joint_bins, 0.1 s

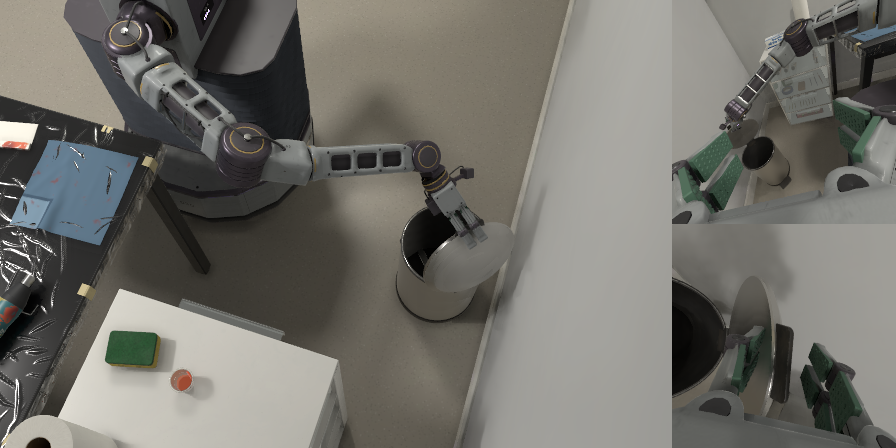R joints 86 31 -108 65 -139 54 23, 853 -310 592, 69 -34 -64, 31 -65 69, 57. L joints 29 35 -4 137 -85 83 -18, 407 76 895, 17 -90 -41, -99 -15 -8, 112. Torso joints 29. Camera 810 -1000 2119, -16 37 -92, 95 32 -4

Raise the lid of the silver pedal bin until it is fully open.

127 127 132 117 134 122 124 128 128 128 128 128 128 128 128 255 128
